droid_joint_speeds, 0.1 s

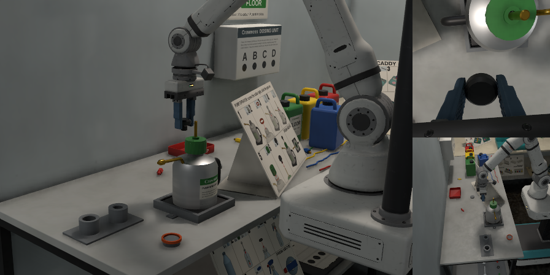R joints -11 21 110 0 49 11, 530 96 973, -1 0 -100, 0 100 0, 36. Torso joints 480. Base. Camera -383 1139 1309, 60 -75 -26, -78 -63 2

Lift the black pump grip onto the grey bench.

[0.26, 0.43, -0.18, 0.00, -0.26, -0.26, 1.00, 0.000, 0.000, 0.000, 0.00]
